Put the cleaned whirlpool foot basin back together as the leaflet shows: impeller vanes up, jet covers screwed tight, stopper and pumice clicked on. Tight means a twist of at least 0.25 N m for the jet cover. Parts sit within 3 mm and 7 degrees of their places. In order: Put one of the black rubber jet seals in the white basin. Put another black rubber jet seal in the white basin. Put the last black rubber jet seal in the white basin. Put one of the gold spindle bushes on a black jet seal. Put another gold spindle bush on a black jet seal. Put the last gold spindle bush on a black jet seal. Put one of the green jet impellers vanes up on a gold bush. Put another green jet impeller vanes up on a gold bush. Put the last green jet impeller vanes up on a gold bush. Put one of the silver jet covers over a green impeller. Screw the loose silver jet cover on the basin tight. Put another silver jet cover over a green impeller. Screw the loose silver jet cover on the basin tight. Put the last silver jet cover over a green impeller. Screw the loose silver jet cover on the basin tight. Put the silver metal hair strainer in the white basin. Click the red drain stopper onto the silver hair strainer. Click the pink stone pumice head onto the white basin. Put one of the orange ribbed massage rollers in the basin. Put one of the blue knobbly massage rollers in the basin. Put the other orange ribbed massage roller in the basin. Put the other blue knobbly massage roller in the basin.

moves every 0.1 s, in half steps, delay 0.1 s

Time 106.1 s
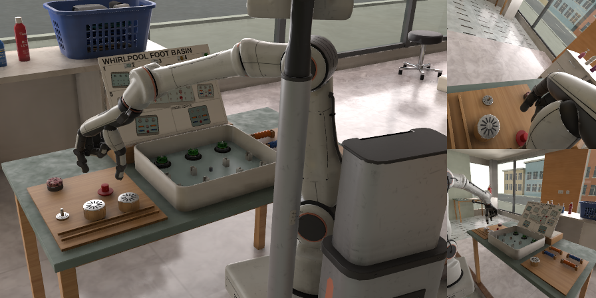C525 R419659556497600500404497527051t522516677i522614678m509562605r486558594l469555584e545569507

R481554459500464500500t500502500i500495500m500500499r500500499l501500499
R488556473498470500500t500501500i500498500m500500501r500499500l501500500
R495552488498480500500t500504500
R502536498498490502500t500501500i500499500
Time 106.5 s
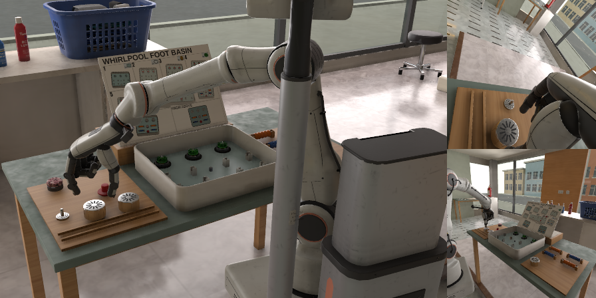C525 R415670548497600501400497502048t522518677i522612678m509562605r486557593l470555584e539571510

R504520498t500505499i500494499m500500498r500500498l500500499
R502508500t500501500i500499500m499500500r500501500l500500501
Rt500501500i500503500r500500501l500500501
Rm500500501
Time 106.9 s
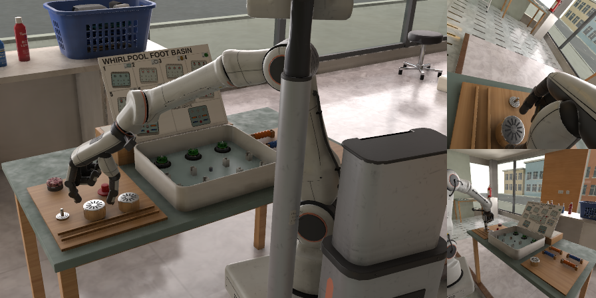C525 R415675548496600500400496500044t522521677i522610678m508562605r486557594l470555585e536572512

hold
R502500498
R502510498
R504520498
R504520498
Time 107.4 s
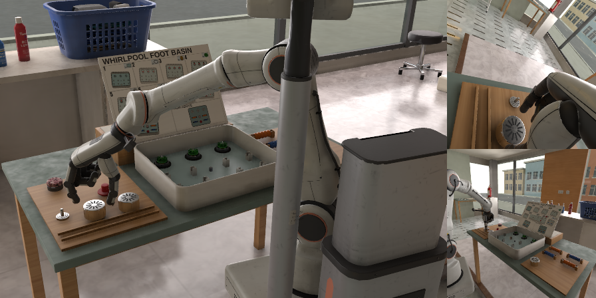C525 R415676548496600500400496500045t522521677i522612678m509562605r486557594l470555585e536572512

R502514500
R500508500
Rt500504500i500497500
R502500500t500510500i500492500
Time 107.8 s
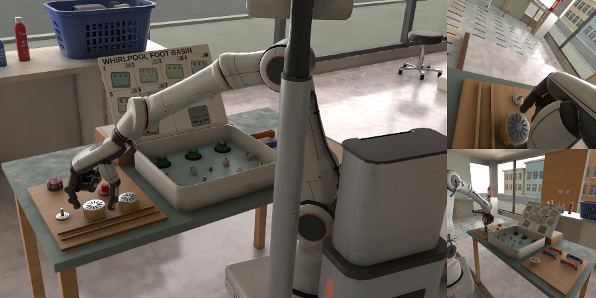C525 R415679548496600500400496500045t522521677i522612678m509562605r486557594l470555585e535572512

R502500500t500512500i500488500
Rt500503500i500498500r500500499
Rt500507499i500493499m500500497r500501497l500500498
Rt500514497i501487497m500499495r500500496l501500496
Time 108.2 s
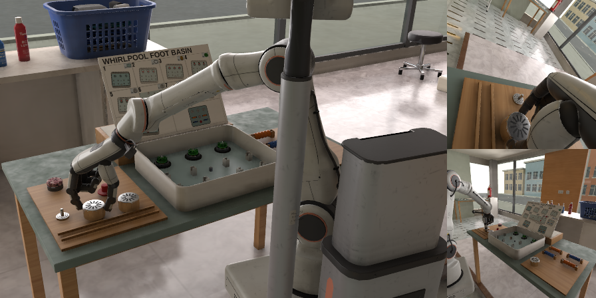C525 R415680548496600500400496500034t522529677i522605678m509562605r486557594l470555585e535572512

Rt501517497i502484497r500500496l501501496
R502492500m500500495r500500496l501501496
R502486500t501517497i501483497m500500495r500500496l501501496
R502478500i501483497m500500496r500500496
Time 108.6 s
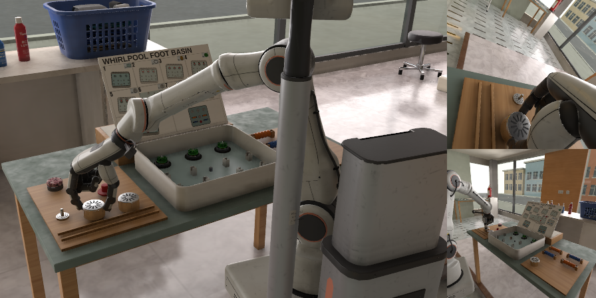C525 R415679548496600500400496500030t521531677i522603678m509561599r486557588l470556579e535572512

R502472500m500500496r499501496l500501497
R502468500m500500496r499501496l500501497
R502468500m500500496r500501496l500501497
R502478500m500501496r500501497l500501497
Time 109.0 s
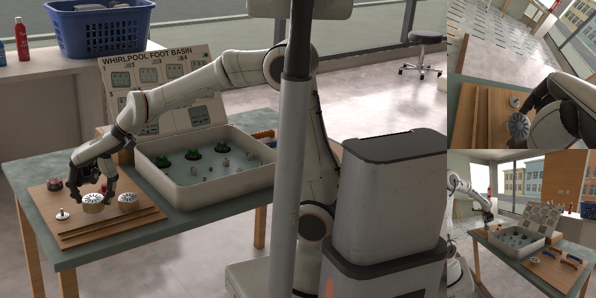C525 R415674548496600500400496500030t521531677i521603678m509561594r486558584l470558576e537571511

hold
Rm500502498r499502498l500501498
hold
R504494500
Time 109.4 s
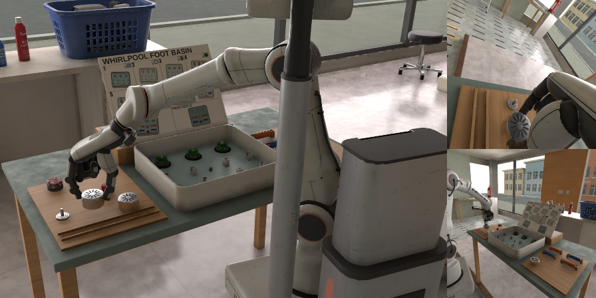C525 R415671548496600500400496500031t521531677i521603678m509563589r486559580l469559572e538571511

R509472509500496500500
R516450527500490500500
R530444552500486500500t502518496r500502499
R543450573498482500500
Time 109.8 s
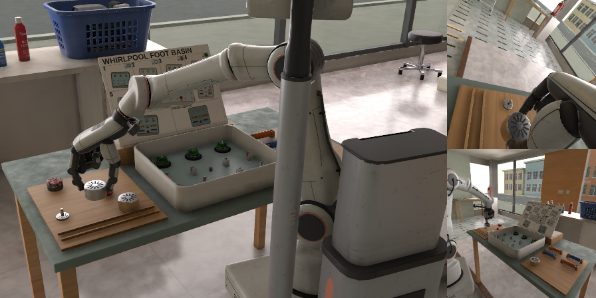C525 R417665552496600500400496495031t521531677i521603678m509564589r486560579l469559572e539571511

R548462587498480498500
R551474593500478498500
R550484591500478498500
R553488593500478498500
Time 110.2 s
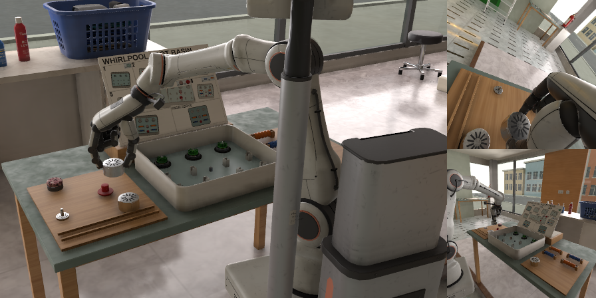C525 R429657573496600499403496477031t522531676i521603678m509564589r486561579l469559572e538572519

R553492595500478498500
R553496593498478498500
R553498593498478498500
R553500595500478498500
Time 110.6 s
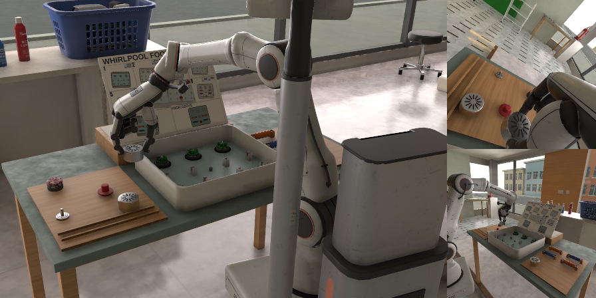C525 R439656591496600498407496463031t522531676i521603678m509564589r486561579l469559572e535575528

R551506593500478498500
R551516593500478498500
R548534585500480498500
R543552573500482498500
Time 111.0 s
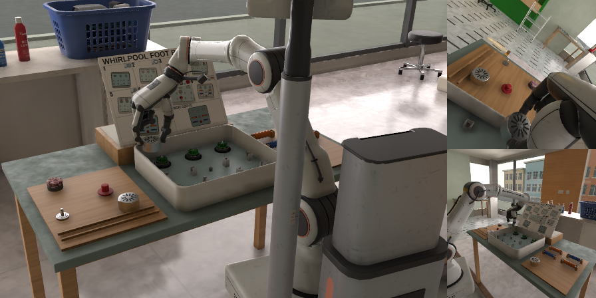C525 R449658611496600498415496448031t522531676i521603678m509564589r486561579l469559572e531584544

R529560546500488498500
R514554521502492498500
R504536506
R502518500
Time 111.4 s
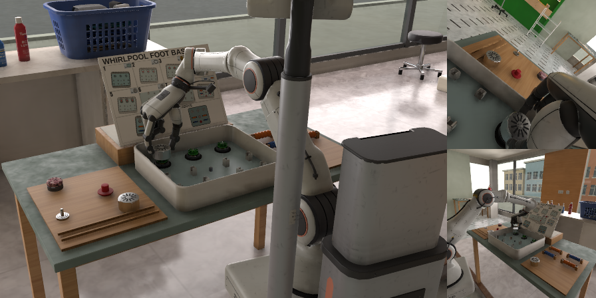C525 R454670620497600497420496441031t522531676i521603678m509564589r486561579l469559572e528592555

R502510498500500500500t500517497
R502506498
hold
hold
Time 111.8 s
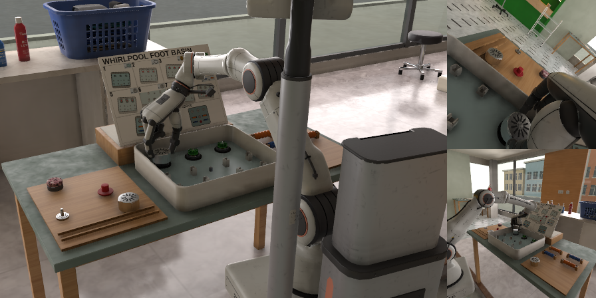C525 R454673620498600497420496441031t521531676i521603678m509564589r486561579l469559572e528593556

hold
R504502500
R504506498
R504508498
R502506498
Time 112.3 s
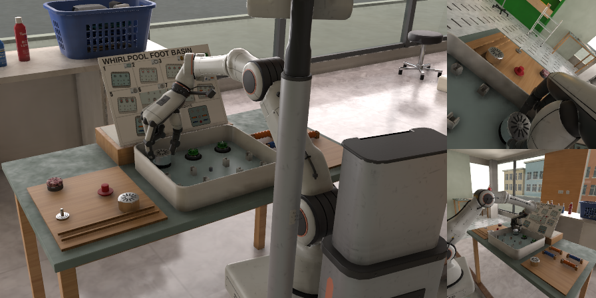C525 R454674620498600497420496441031t521531676i521603678m509564589r486561579l469559572e528593556

R502504500
R502500500500506500500
R502500498500534500500
R502500498500564500500t503516497
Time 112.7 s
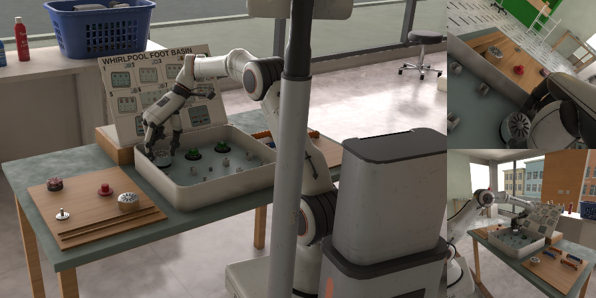C525 R454675620498600497417497445031t520532676i521603678m509564589r486561579l469559572e528593555

R502500496502582500500
R502500496502586502500
R504500496504582502500
R504500496504570502500
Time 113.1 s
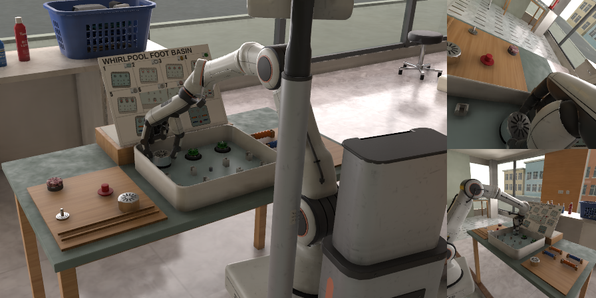C525 R454675619497600498400497509031t521532676i521603678m509564589r486561579l469559572e537578537

R502500498504558502500
R502500498504554500500
R502500498502548500500
R502500496502540500500
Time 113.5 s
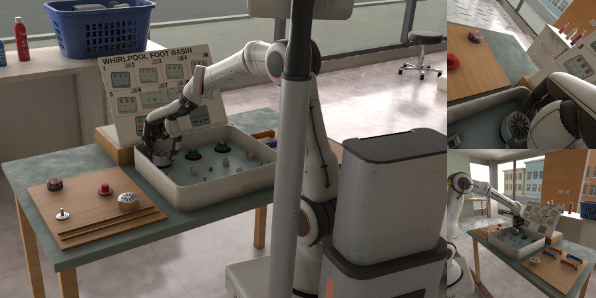C525 R454675619497600500413497549031t522532677i521603678m509564589r486561579l469559572e540574527

R502500496504534500500
R502500498502532500500
R502500498502532498500
R502500498502534498500
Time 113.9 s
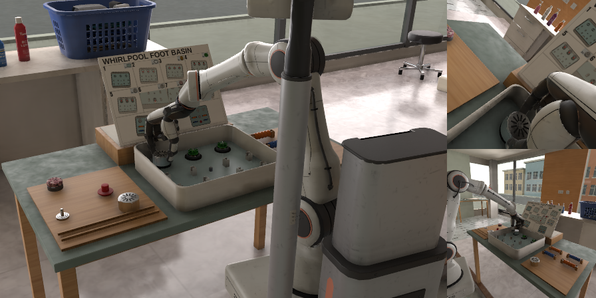C525 R454675619497600501426497568031t522532677i521603678m509564589r486561579l469559572e541573524

R502500498502534500500
R502500498502532500500
R502500498500532498500
R500500498500534498500
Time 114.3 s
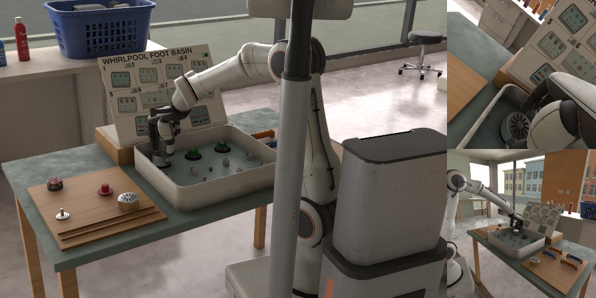C525 R454675619497600502446497584031t522532676i521604678m509564589r486561579l469559572e541572521

R502500498502534498500
R502500498502536498500
R502500498500548498500
R502500498500560498500
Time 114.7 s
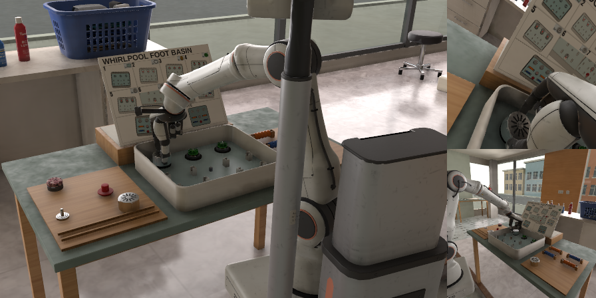C525 R454675619498600503477497597031t522532676i521604678m509564589r486561579l469559572e537573521

R500500500502568498500
R500500500502578498500
R500500500500586498500
R500500500500586496500
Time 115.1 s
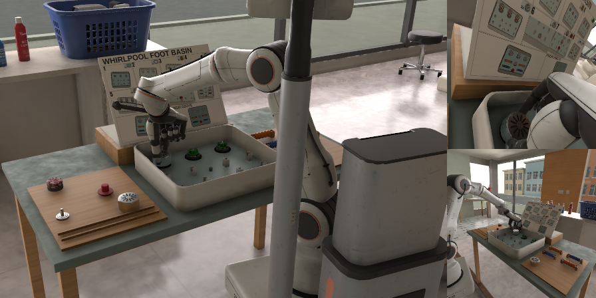C525 R453675619499600504526497596031t522531677i521603678m509564589r486561579l469559572e529576524

R500500500498584496500
R500500500498582498500
R502500500498580498500
R502500500498576498500
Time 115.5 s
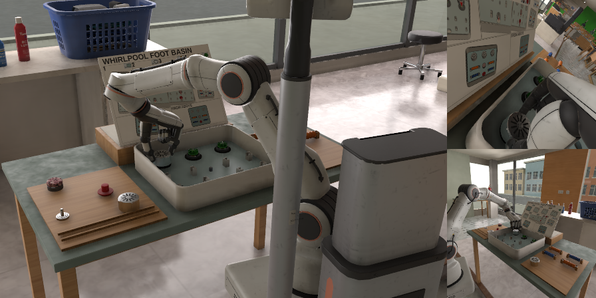C525 R453675619502600503583497556031t521531677i521603678m509564589r486561579l469559572e510590536

R502500500498568498500
R502500502498560498500
R502500502498554498500
R502500500498538500500
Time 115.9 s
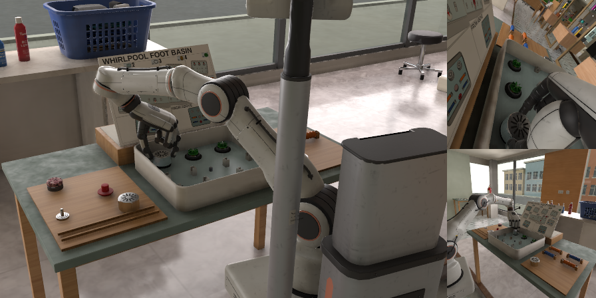C525 R453675619503600502599496516031t521531677i521603678m509564589r486561579l469559572e502602544

hold
R502500498498504500500
hold
R502500498498500500500
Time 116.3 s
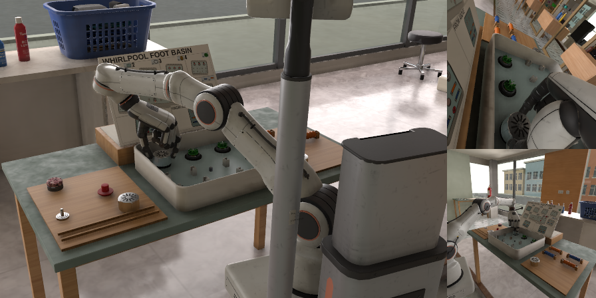C525 R453675620503600501600497504031t521531677i521603678m509564589r486561579l469559572e499609548

Rt503515497i502485497
R504496498t501507499i501493499
R506494498t499500500i500501500
R506490500500482500500t500499500
R504484500500456500500t500499500i500502500
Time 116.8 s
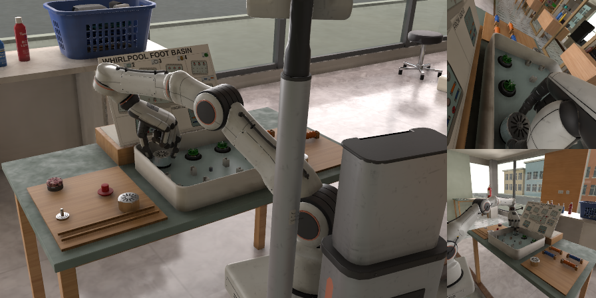C525 R453675619503600501600497504033t521530677i522604678m509564589r486561579l469559572e499609548

R504482496500444500500t500499500i500502500
R502484496500440500500t499498500i500504500
R502484498502428502500t500496499m500498507r500498506l501498505
R502482498502420502500m500497510r500498505l500498504
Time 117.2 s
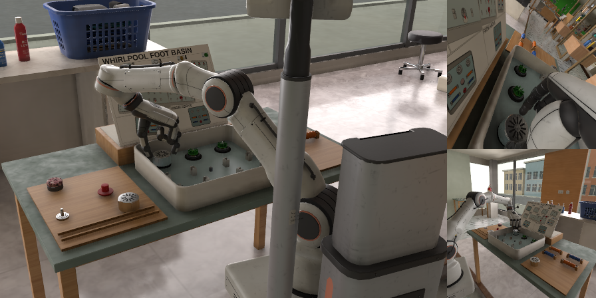C525 R453672620504600501588496548039t521526677i521608678m509563589r486561579l469559572e509592537

R502482496502416502500t500498500m500498510r500497509l501498508
R502490496500416502500m500501508r500499506l501499504
R504496496500416502500t500501500m500501506r500500505
R504496498502414504500t500501500r500500503l500500502
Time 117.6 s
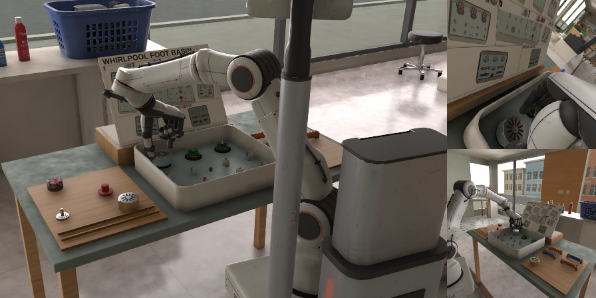C525 R453670619503600502549497587041t521523677i521609678m509561601r486558588l469556580e521581528

R504494498502412504500r500500503
R504494498500424504500m500500501l500500502
R504496498500440504500r500499502l501500502
R504496498500450504500l501500502
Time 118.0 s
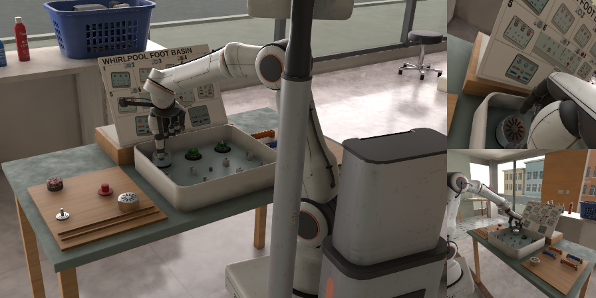C525 R454670619501600503488497599040t521524677i521609678m509562605r486558592l469556582e535573521

R504496498500454504500r500499501
R502496500500456504500l500499502
R504498500500460504500l500499501
R504498500500462502500
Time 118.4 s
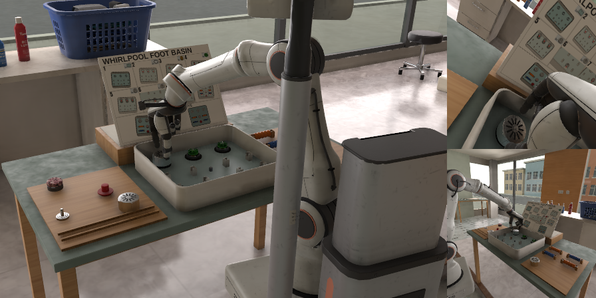C525 R453670619499600503453497588040t521524677i521609678m509562605r486557594l470556584e540572520

R504496500500464502500
R502496502498464502500
R502498502498464502500
R502500500498464502500
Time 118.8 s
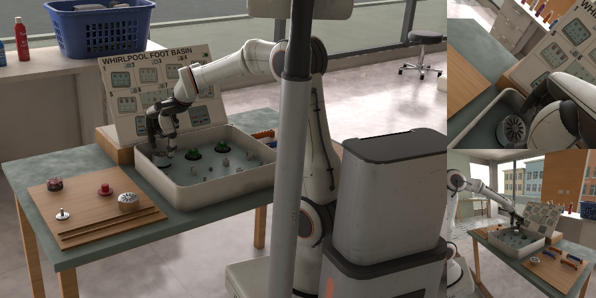C525 R454670619499600502428498569040t521524677i521609678m509562605r486557594l470555584e542572522

R504500500498460502500
R502502500500456502500
R502506500498456504500
R500504500498456504500
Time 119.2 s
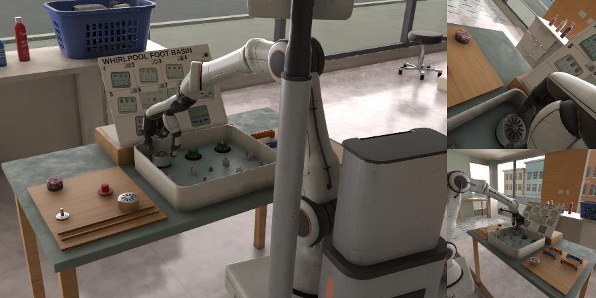C525 R454671619498600502410497544040t521524677i521609678m509562605r486557594l470555584e540574528

R500506500498450502500
R502510500498438500500
R502512500498428500500
R502510500498440502500t500506500i500495500
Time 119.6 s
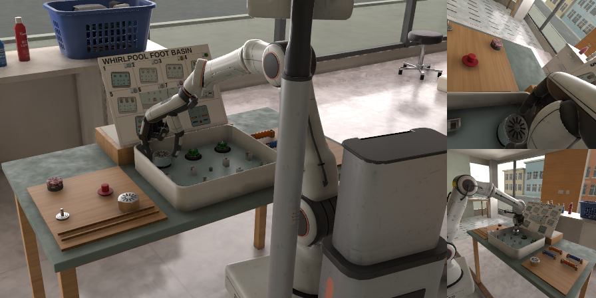C525 R454673620497600501400497509040t521524677i521609678m509562605r486557594l470555584e538578536

R502506500496472502500
R504502500t500505500i500495500
R502500498498500500500t500499500i500495500
R502502498500518500500t500503500i500497500
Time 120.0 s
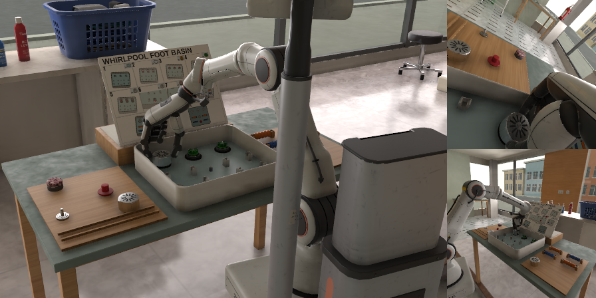C525 R454675620497600499402497483034t521528677i521605678m509562605r486557594l470555584e535582544

R502502498500550500500t501510499i501491499m500500497r500501497l501501498
R502498498500572500500t502517497i502486497m500499495r500500496l501501496
R502496498500566502500t502518497i502484497r500500496
R502496498502554502500t502519496i501482496m500500495r500500496l501501496
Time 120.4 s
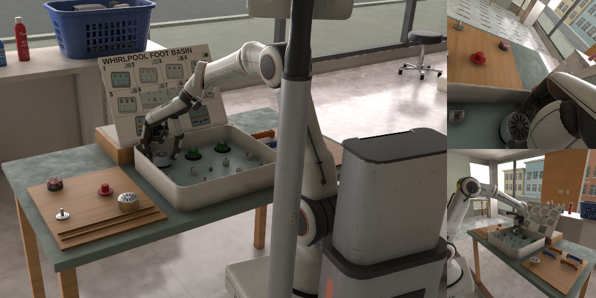C525 R454675620497600499401497514031t521530677i522602678m509561602r486557591l470556582e538578536

R502496498504546500500m500500495r500500496l501501497
R502496496504544500500m500500496r500501496l501501497
R502496498502544500500m500500496r499501496l500501497
R502496498502540500500m500500496r499501496l500500497
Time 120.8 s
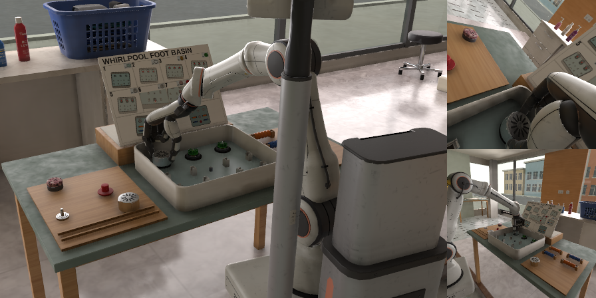C525 R454676619497600501416497553030t521531676i521602678m509561596r486558585l470558577e541573526

R502496498502536500500m500500496r499501496l500501497
R502496498502534500500m500501497r500501497l500501497
R500496498502534498500
R500496498502534498500m500502498r500502498
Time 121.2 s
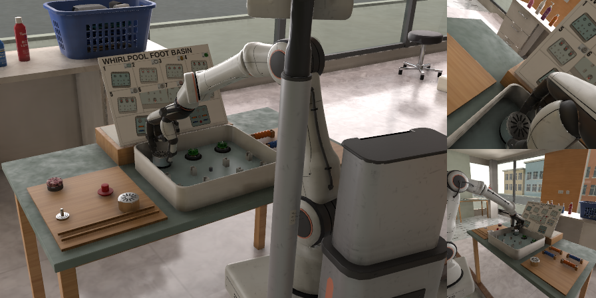C525 R454676619497600501434497575030t521531676i521602678m509562591r486559581l469559573e541573522

R502496498502534500500
R502496498502536500500
R500496498502538498500
R500496500502540498500
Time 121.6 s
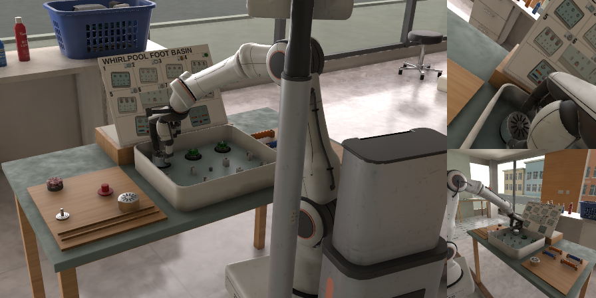C525 R454676619497600502453497588031t521531676i521602678m509563590r486560580l469559573e540572521

R502496500502542498500
R502496500502544498500
R500496500502558498500
R500496500500576498500
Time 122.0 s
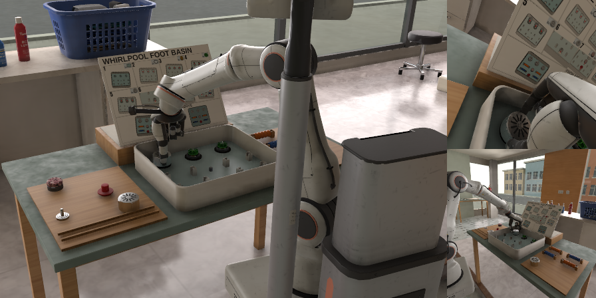C525 R454676619499600503488497599031t521530676i521602678m509563589r486560580l469559573e534574522

R500496500500586498500
R500496500502586498500
R500496500502586498500
R502496500500582498500
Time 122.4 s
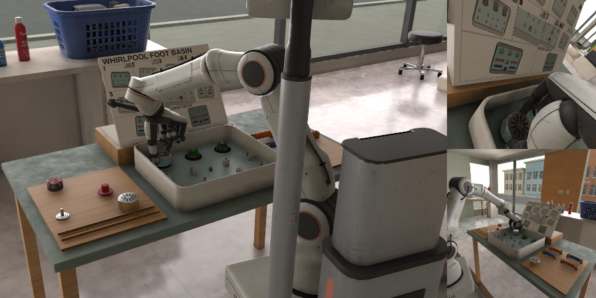C525 R453676619500600504550497586031t521530676i521602678m509563589r486560580l469559573e519582529

R502496502498580498500
R502496502498578498500
R502496502498570498500
R502496500498562498500
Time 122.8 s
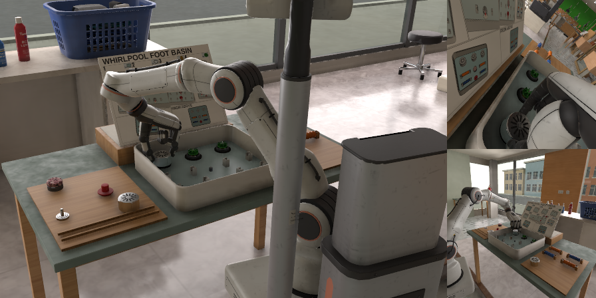C525 R453676619502600503587497549031t520530676i521602678m509563589r486560580l469559573e508593538

R504496500498560498500
R502496500498546500500
R502496500500520500500
hold
